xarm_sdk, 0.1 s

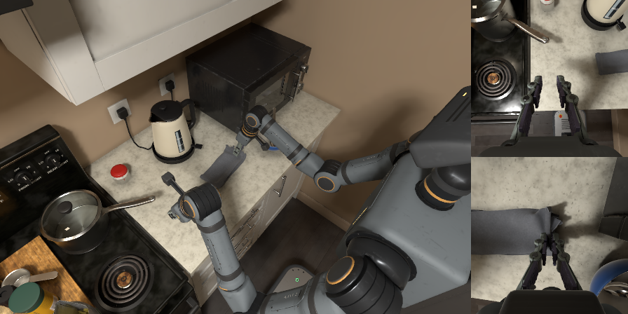R 628 -134 941, 26 8 -96, 10 -99 -6, 7. L 534 261 1100, 53 -3 -85, 0 -100 3, 28. Camera 181 463 1816, 38 -50 -78, -76 -65 4
right.set_servo_cartesian([627.8, -133.8, 941.1, -176.5, -15.5, 4.5])
right.set_gripper_position(56)
left.set_servo_cartesian([534.4, 260.5, 1100.4, 177.8, -32.2, 1.1])
left.set_gripper_position(226)

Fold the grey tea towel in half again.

right.set_servo_cartesian([627.6, -130.5, 996.9, -174.0, -17.6, 1.8])
right.set_gripper_position(43)
left.set_servo_cartesian([534.1, 260.6, 1100.6, 177.8, -32.3, 1.1])
